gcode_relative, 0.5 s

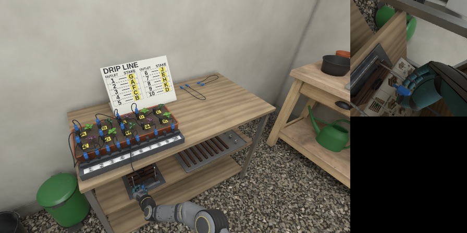R 706 124 612, 77 -48 -42, 50 86 -7, 23, tips 13 22 105, 18 57 105, 3 59 105. Base. Camera 143 179 1544, 71 -31 -63, -40 -92 0

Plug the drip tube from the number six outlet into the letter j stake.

G91 G1 X0.0 Y0.0 Z0.0 A0.0 B0.0 C0.0 S14.7
M100 (thumb) -0.2 1.4 0.3
M100 (index) 0.0 -3.1 0.2
M100 (middle) 0.0 -4.2 -0.2
